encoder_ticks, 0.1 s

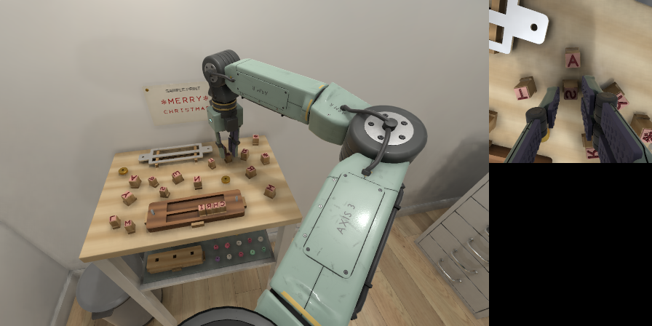R joints 55 107 -87 93 -73 92 21, 756 -63 45, 0 0 -100, 30 -95 0, 25. Torso joints 581. Base. Camera 237 -16 476, 72 -14 -68, -19 -98 0
2674,3270,1056,3102,1223,3090,2283,25,581,0,0,2048

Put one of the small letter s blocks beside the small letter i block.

2672,3266,1051,3101,1222,3088,2282,25,581,0,0,2048
